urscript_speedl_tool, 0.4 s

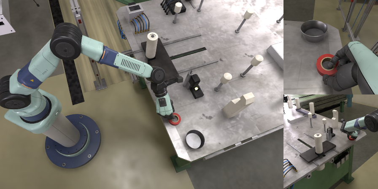R 191 888 337, 46 89 -2, -3 -1 -100, 8, tips 15 30 124, 16 63 125, 6 43 74, -10 40 66, -21 39 59. Camera 1739, 3 90 44, 100 -4 0

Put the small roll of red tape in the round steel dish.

speedl(in_tool([0.000, 0.000, 0.017, 0.00, 0.00, 0.00]), a=5)
rq_move(255)
set_thumb([0.000, 0.008, 0.000])
set_index([0.002, -0.011, 0.001])
set_middle([0.000, 0.000, 0.000])
set_ring([0.000, 0.000, 0.000])
set_little([0.000, 0.000, 0.000])
